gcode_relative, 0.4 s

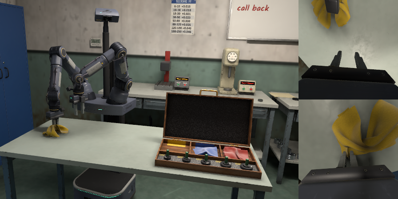R 462 -119 13, 0 0 -100, 99 -16 0, 10. L 475 88 153, 0 0 -100, -96 27 0, 41. Base. Camera 1759 1027 636, -91 -33 -24, -35 94 3

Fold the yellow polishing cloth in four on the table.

T1 G91 G1 X0.0 Y0.8 Z0.0 A0.1 B-0.1 C0.0 S0.5
